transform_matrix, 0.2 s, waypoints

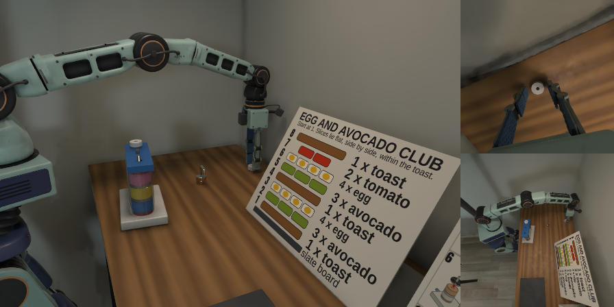R 699 -183 34, -1 0 -100, -50 -86 0, 49. Base. Camera -149 -876 452, 69 64 -34, 69 -73 1
matrix: 0.864 -0.504 -0.008 0.699 -0.504 -0.864 -0.001 -0.183 -0.007 0.005 -1.000 0.034; gripper: 0.049
base: 0.000 0.000 0.000

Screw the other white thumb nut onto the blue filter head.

matrix: 0.863 -0.504 -0.006 0.699 -0.504 -0.863 -0.001 -0.183 -0.005 0.004 -1.000 0.023
